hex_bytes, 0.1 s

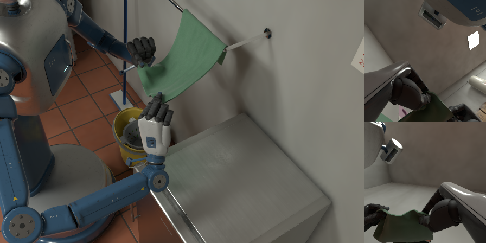R -34 980 966, 27 -22 94, -29 -95 -14, 0, tips 21 53 177, 24 72 178, 9 64 89, -14 61 79, -31 59 72. L -106 984 1142, 28 -20 -94, 28 95 -12, 0, tips 19 -55 177, 24 -74 179, 9 -64 89, -15 -60 79, -31 -59 72. Camera 2176, 3 75 66, 100 -4 0

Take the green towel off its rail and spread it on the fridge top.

8108CD71D8387A9835FFF80080080080080080080080080080080080080080080085977F8C77DF87B7C2FFF800800800800800800800800800800800800800800800
